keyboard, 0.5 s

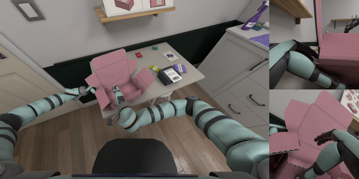R -114 462 252, -42 77 48, -12 -57 82, 81, tips 13 -10 102, 18 89 104, 3 89 105. L -208 521 331, 88 46 -15, -39 48 -79, 73, tips 36 20 97, 20 -64 107, 3 -67 105. Base. Head 0 47. Camera 1313, 0 84 54, 100 0 0

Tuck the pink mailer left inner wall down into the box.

R> thumb 0 4 1 L> z4 thumb 3 0 -1 index -8 -14 -4
